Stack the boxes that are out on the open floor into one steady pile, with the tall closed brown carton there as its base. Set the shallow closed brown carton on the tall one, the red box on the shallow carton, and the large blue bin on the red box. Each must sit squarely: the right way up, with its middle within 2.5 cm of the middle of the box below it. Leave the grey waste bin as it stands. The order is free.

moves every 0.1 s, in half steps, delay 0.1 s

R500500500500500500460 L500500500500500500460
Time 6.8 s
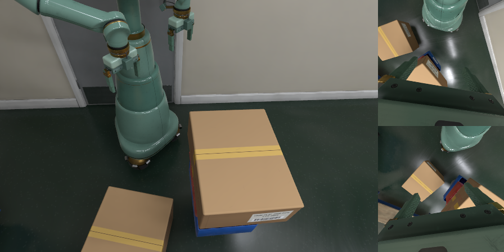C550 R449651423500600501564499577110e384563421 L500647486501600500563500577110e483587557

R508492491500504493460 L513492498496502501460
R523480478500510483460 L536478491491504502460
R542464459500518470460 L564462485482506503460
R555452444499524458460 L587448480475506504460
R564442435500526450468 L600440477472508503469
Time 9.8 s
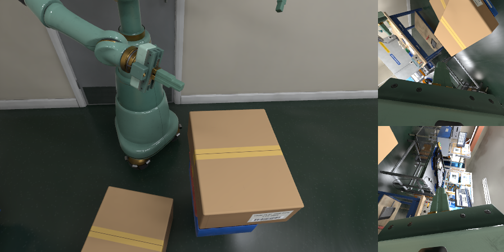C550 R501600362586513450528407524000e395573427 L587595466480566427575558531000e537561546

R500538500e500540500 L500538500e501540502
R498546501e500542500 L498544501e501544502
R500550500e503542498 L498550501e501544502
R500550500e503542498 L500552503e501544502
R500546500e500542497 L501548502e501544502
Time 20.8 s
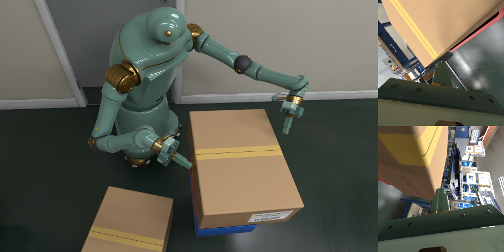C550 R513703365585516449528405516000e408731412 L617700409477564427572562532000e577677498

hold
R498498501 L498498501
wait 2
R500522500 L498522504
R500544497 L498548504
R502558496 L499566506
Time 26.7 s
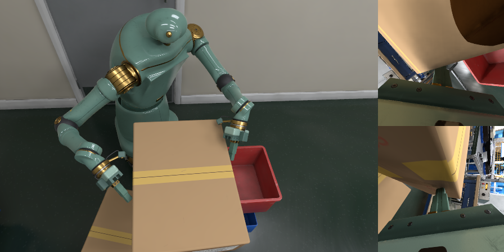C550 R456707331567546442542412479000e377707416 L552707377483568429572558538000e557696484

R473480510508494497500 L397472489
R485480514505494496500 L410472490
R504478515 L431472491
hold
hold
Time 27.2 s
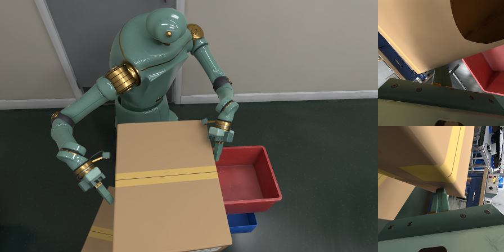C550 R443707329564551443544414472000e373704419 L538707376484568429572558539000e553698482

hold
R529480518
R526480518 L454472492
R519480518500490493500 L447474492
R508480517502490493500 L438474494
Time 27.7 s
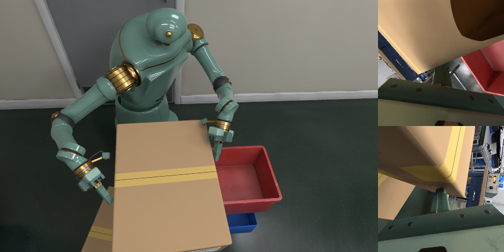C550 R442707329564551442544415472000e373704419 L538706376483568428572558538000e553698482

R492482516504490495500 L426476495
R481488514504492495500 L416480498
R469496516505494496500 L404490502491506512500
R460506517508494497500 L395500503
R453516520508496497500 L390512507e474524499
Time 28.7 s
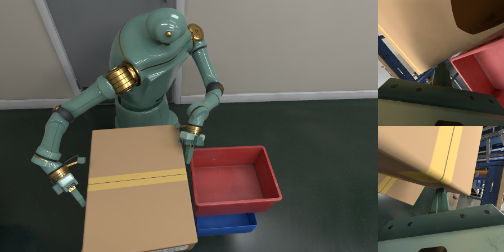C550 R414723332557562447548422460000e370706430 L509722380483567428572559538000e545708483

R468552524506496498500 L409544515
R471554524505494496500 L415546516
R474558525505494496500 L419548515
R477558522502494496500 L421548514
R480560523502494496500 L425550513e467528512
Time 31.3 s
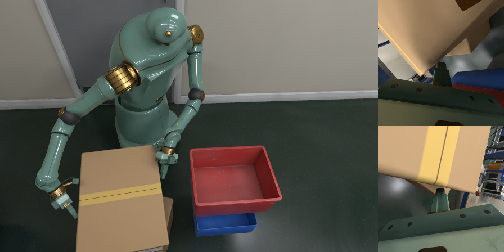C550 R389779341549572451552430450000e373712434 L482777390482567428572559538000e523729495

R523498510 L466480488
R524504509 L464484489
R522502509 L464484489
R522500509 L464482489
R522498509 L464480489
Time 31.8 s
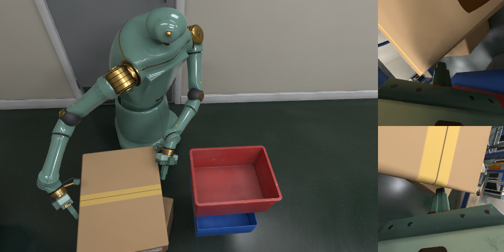C550 R388782342549572451552430450000e374713434 L482780390483567428572559538000e522729495

R522496509 L466480488
R522496509 L466478488
R520496507 L466476488
R520496507 L464478489
R522494509 L466478491
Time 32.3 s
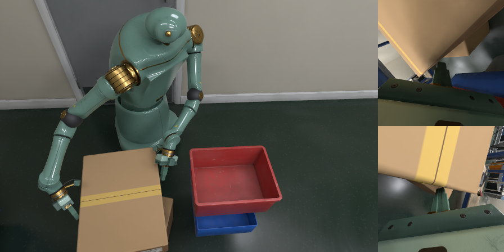C550 R388785342549572451552430450000e376715433 L482783390483567428572559537000e521729495

R520494510 L467478490
R520496510 L466476488
R519498508 L466476488
R520498510 L467476490
R520498510 L467476490
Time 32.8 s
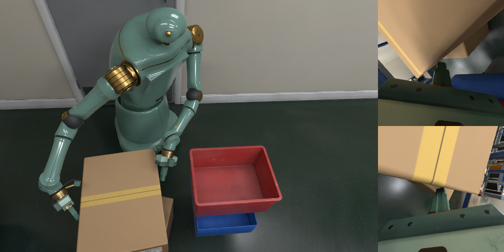C550 R388787342550572451552430451000e377716432 L481785391482567428572559537000e520729495

R519498508
R516500508 L470474490
R513502508 L473474490
R509504506 L476476491
R504504502 L482476493
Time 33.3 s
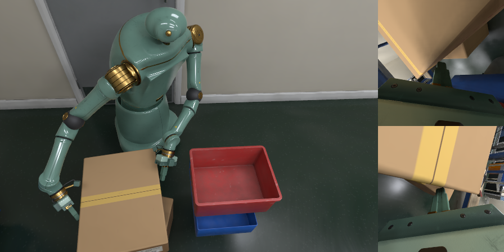C550 R388788342551571451551429451000e378717432 L481785391482567428571559537000e520729495

R496502498 L490476497
R487502492 L503478500
R479496486 L512482506e530504510
R480482487 L516482515
R488458494 L505464526
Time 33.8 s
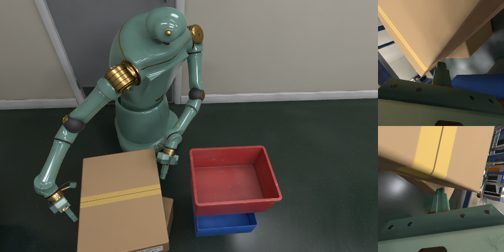C550 R385788341553570452551429452000e379717427 L482782392478564426570563534000e523730497

R496432501 L492440536
R500412503 L486424545
R510416517502498499500 L494414549500504497500e529510528
R530438547505498496500 L508408551504508492500e543498518
R548466574505496496500 L523406550506514488500e553488508
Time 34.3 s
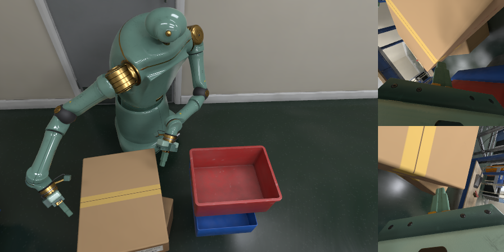C550 R385770342553571453551429452000e371708432 L481764403478564427571562533000e530734505

R556486588505496496500 L533408550508516487500e557480500
R561500595506496495500 L538412551509518486500
R563504598508496494500 L545414554508520484500
R562504596506496495500 L550420557508520484500
R561504595506496495500 L558430561508518484500
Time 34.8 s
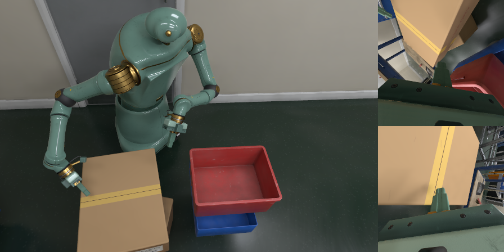C550 R399767365556571458551430449000e366703453 L491742417476571434582551525000e545729506

R560504597506496495500 L565440567508518484500e579454516
R560504597508496497500 L570452570508516487500
R561504595508496497500 L574462572508516487500
R562504596506496495500 L581470575508514487500
R562502596506496495500 L582478576508514487500
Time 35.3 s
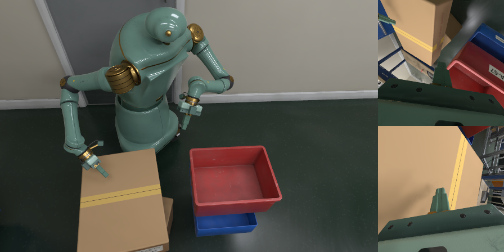C550 R415769389559572464551432447000e368699471 L508728435476578442591539515000e564719513

R559502593508496497500e524490562 L582484576507514490500
R559504593508496497500 L583488575507514490500
R559504593506496495500 L581490575507512490500e542464596
R558504594506496495500 L583490575507512490500e534464599
R558502594508496497500 L583490575506512491500
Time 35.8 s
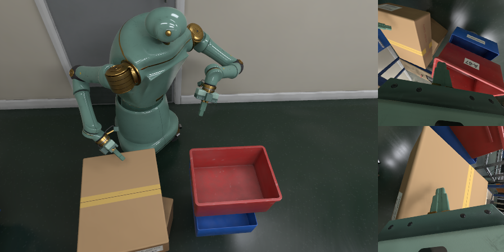C550 R431770414562572470550434444000e375696488 L529725455478583449595530506000e579708535

R561502595508496497500 L585488577506512491500
R559502593508496497500 L585488577507512490500
R552504583508496497500 L583488575507512490500
R542502566506496498500e524480529 L583490575504512489500
R528502544e508484514 L585490577504512489500
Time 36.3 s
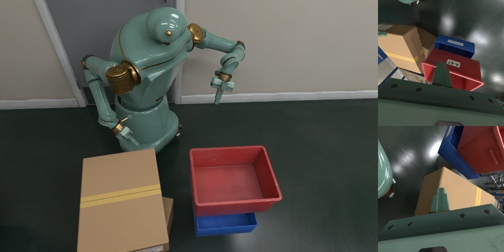C550 R446770437565572476550436442000e386691504 L551722475480587456598521497000e582696563

R511500522502498499500e500492500 L583490575506512491500
L583488575507512490500
L583490575507512490500
L583488575504512489500
L581490575504512489500
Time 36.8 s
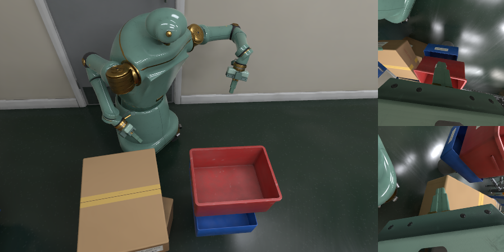C550 R449770441565572477550436442000e387688506 L573719495484591462598512487000e576682586

R500500500 L573490568506510491500
L558492554505508494500
L539494536504506495500
L518498517
hold
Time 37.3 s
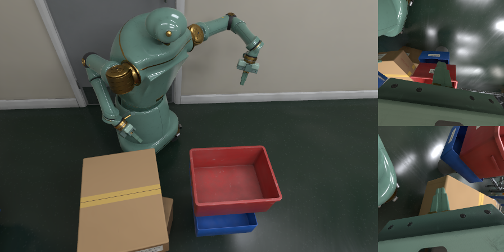C550 R449771441565572477551436442000e387688506 L588718509487593466598506480000e570671595

hold
L500498500
hold
R502510499 L500498500500500500540
R505530496500498500500 L498500501500500500540
R508550494 L498500501500500500540
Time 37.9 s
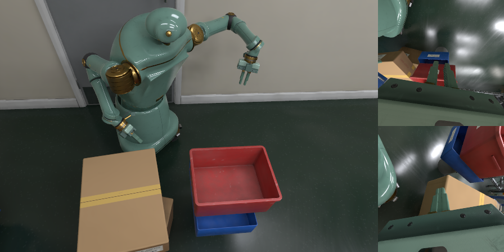C550 R449772441565572478551436442000e387689506 L588718509487593466598506480030e570671595

R510562493500496500500 L499498498500500500540
R511562492e513556480 L500498500500500500540
R510554490 L500500500500500500529
R509536488500498500500
R506518485
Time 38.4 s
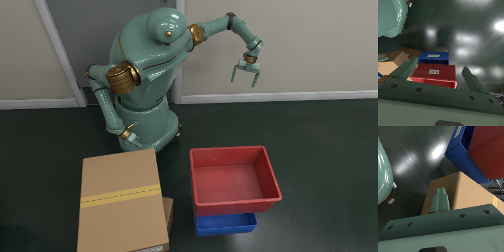C550 R452787439566572479552436443000e389702501 L588718509487593466598506480110e570671595

R504506482
R503502480
R509504468498504501500
R516504458498508501500e502526483 L499498498
R523502448498512501500e504532479
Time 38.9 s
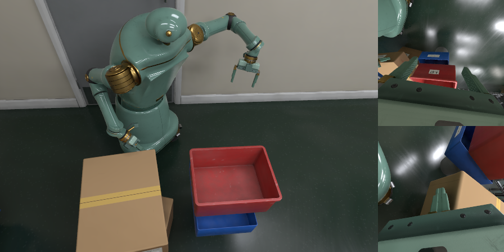C550 R454788435567572481552436443000e388706497 L588718509487593466598506480110e570671596

R524502445498512501500e518538484
R527502440497514500500e525542486
R525502444498514501500e517538480
R527502442498512501500e518540474
R527502442497512500500e522540476
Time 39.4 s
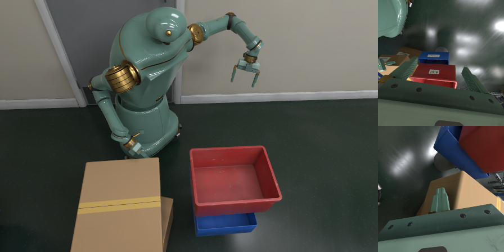C550 R461788423564573475547437438000e391715492 L588718509487593466598506480110e570671596

R527502442497512500500e521540472
R525502444498512501500e521538472
R524502445498512501500
R520502450497512500500
R515502464e516522481
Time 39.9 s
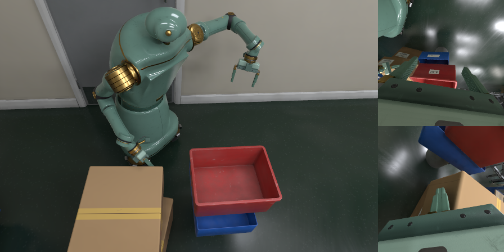C550 R467788411562573470542437435000e396724485 L588718509487593466598506480110e570671596

R508500477e502512483
Re501506492
hold
hold
hold
hold
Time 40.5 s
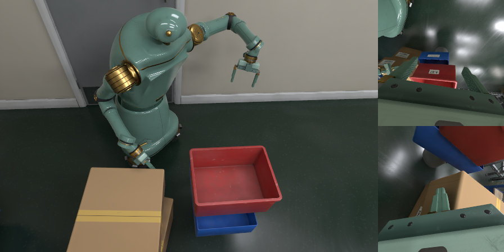C550 R469788408561572468541437434000e398726483 L588718509487593466598506480110e570671596

L499500496
hold
hold
hold
R507502480498506501500
R514502469498508501500
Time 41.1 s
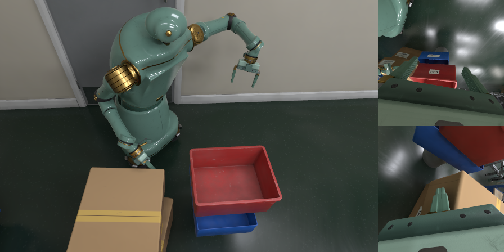C550 R469788408561572468540437434000e398726483 L588718509487593466598506480110e570671595

R522502459498510501500e526526478
R525500456497512500500e520524473
R527498452497514500500e529526476
R500500500500500500514
R500502500500500500505
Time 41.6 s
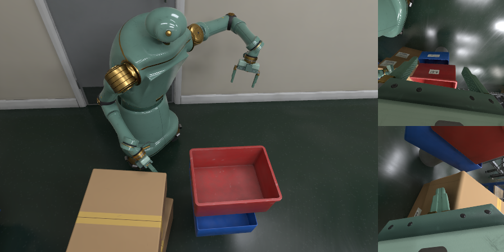C550 R473788403560573466538437432000e401730480 L588718509487593466598506480110e570671595

hold
hold
hold
R498482511496494505500
R498464521493484510500
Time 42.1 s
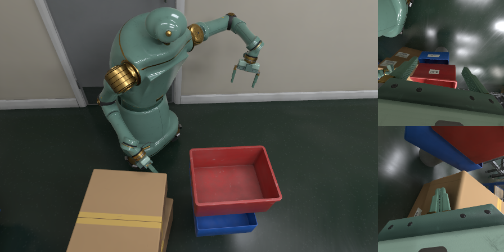C550 R473789403560573466539437433000e401730480 L588718509487593466598506480110e570671595

R498446517484468519500
R498438504476454528500
R499436498472446533500
R498442497472444536500
R496462491470440537500
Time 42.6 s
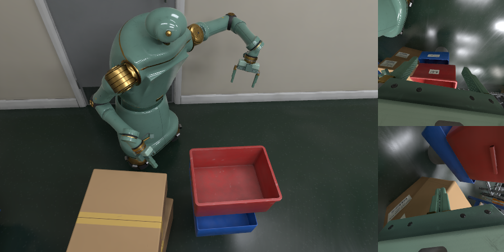C550 R472774406553580473572440464000e394728475 L588718509487593466598506480110e570671595

R494482485469436538500
R493492480469434538500
R493496480469436538500
R493496480467436540500
R493496480468434541500
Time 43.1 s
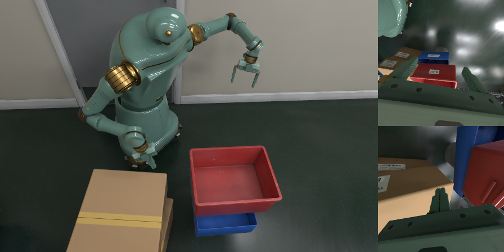C550 R471770401539589475591468527000e386728451 L588718509487593466598506480110e570671595

R493494480468436541500
R494494479467436540500
R494492479469436538500
R493492478467436540500
R493494478469438538500
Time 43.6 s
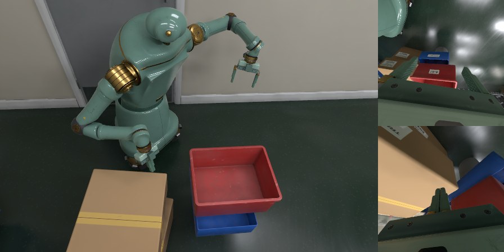C550 R469769396524591467566509575000e385724430 L588718509487593466598506480110e570671595

R494494479470440537500
R497494482476450531500
R498494487481462524500
R497496492490480513500
hold
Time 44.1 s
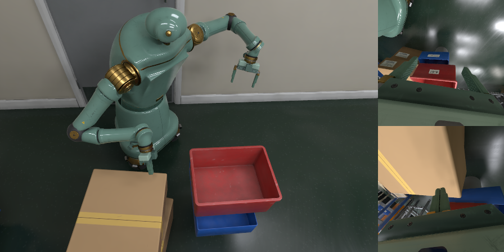C550 R468767391516587454514544589000e386719416 L588718509487593466598506480110e570671595

hold
R501498502
R501498502500500500500
hold
R500500500500500500540
R500500500500500500540
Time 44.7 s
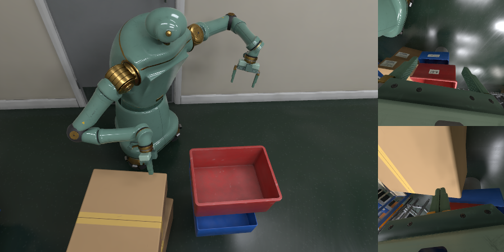C550 R468767391516587454513544589000e387718415 L588718509487593466598506480110e570671595

R498500501500500500540
R498500501500500500540
R500498500500500500540
R500498500500500500540
hold
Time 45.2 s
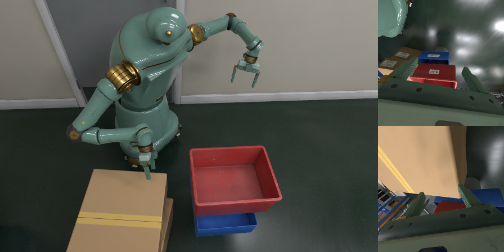C550 R468767391516587454513544589081e387718415 L588718509487593466598506480110e570671595

hold
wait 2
R500504500
R500524497
R498546494
R497556490
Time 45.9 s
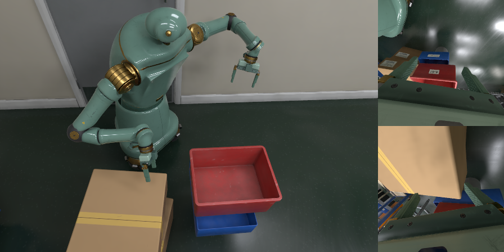C550 R468769391516587454513544589110e387719415 L588718509487593466598506480110e570671595

R499552488
R500532483
R498514481
R502504479
R505500476499504498500
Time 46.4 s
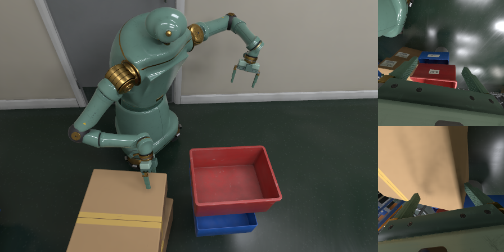C550 R468780387516587454513544589110e388719415 L588718509487593466598506480110e570671595

R510500467497506500500
R514500459494508499500
R514498459493508500500
R514496462493508500500
R514496462494508499500
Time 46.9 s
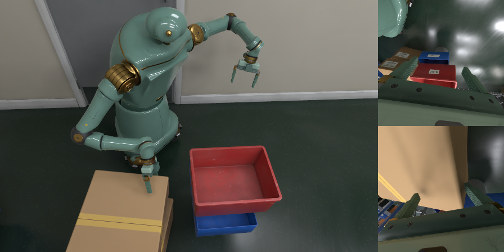C550 R471780382515588456516542589110e391721413 L588718509487593466598506480110e570671595

R517496462494508499500
R514496459493510500500
R514496462493510500500
R514496459494510499500
R512496466494508499500
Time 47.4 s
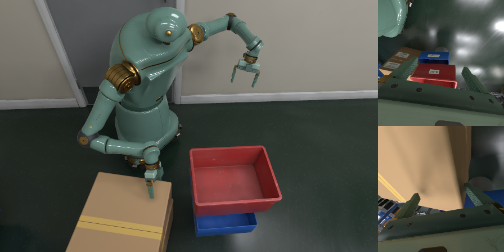C550 R475781376511588454522543588110e397725412 L588718509487593466598506480110e570671595

R506494475
hold
hold
R497494490
R497494492
R500490507
